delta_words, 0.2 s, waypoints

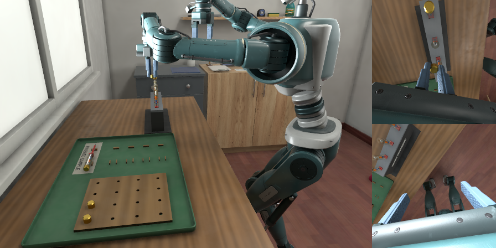R 71 111 1210, 0 100 0, 55 0 84, 110. L -141 231 1124, 0 100 -1, 96 0 -28, 17. Base. Camera 442, 0 38 93, 100 0 0

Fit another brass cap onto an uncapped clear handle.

R right 0 L right 3 down 5 away 31 ccw 5 close 8 B500500500
